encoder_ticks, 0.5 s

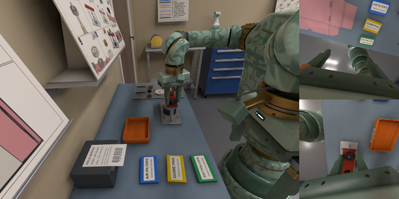R joints 96 23 -84 106 -132 117 116, 447 -56 120, 1 0 -100, 95 30 1, 36. L joints 101 69 -73 136 -122 128 -156, 346 272 188, 0 0 -100, 0 -100 0, 110. Torso joints 279. Base. Camera 531 438 434, 2 -85 -53, -100 1 -4
3144,2308,1093,3252,548,3384,3367,36,3200,2834,1215,3601,662,3501,267,110,279,0,0,2048

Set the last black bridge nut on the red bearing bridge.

3168,2308,1101,3251,565,3400,3351,36,3201,2834,1215,3601,662,3501,267,110,279,0,0,2048
